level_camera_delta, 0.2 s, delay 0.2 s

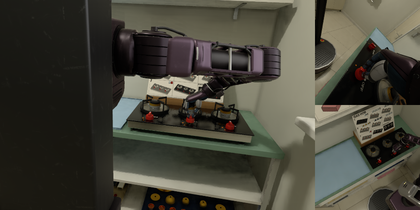R 163 319 812, -6 100 2, -98 -7 18, 5, tips 12 30 104, 19 47 105, 4 47 105, -9 36 47, -18 35 42. Base. Camera 417, 2 33 94, 100 -6 0

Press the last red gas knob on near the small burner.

R500503500500500500495t502517494i499491497m500491495r500500500l500500500 B500500500
